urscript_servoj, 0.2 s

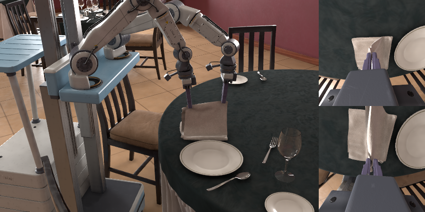R joints -29 41 111 -6 21 20, 669 21 146, 12 3 -99, 24 -97 0, 7. L joints -12 60 64 2 60 24, 814 68 160, -7 -2 -100, 24 -97 0, 2. Torso joints 766. Camera 914 -1396 839, -24 87 -44, 97 25 -4
servoj([-0.5061, 0.7221, 1.9386, -0.1016, 0.3612, 0.3559]) # right
rq_move(233) # right
servoj([-0.2026, 1.0531, 1.1179, 0.0383, 1.0395, 0.4262]) # left
rq_move(248) # left
set_torso([0.766])

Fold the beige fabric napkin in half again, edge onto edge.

servoj([-0.3761, 0.6429, 2.0061, -0.0584, 0.3461, 0.1873]) # right
rq_move(237) # right
servoj([-0.2937, 1.0705, 0.9869, 0.0162, 1.1192, 0.5303]) # left
rq_move(244) # left
